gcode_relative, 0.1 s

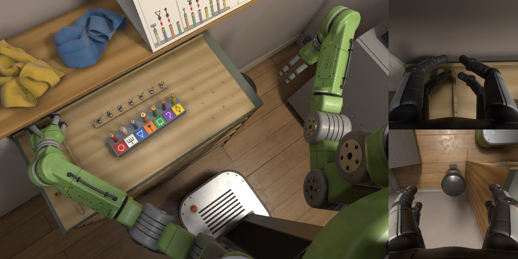R 389 -470 75, 0 0 -100, 0 100 0, 126, tips 18 -74 147, 18 74 147, -18 74 147, -18 -74 147. L 697 402 73, 81 -4 -58, -5 -100 0, 19, tips 19 18 147, 18 -18 147, -18 -18 147, -18 17 146. Base. Camera 252 188 894, 18 -21 -96, -56 -82 8

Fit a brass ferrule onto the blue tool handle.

T2 G91 G1 X2.2 Y1.2 Z-2.3 A0.1 B0.1 C0.5 S18.8
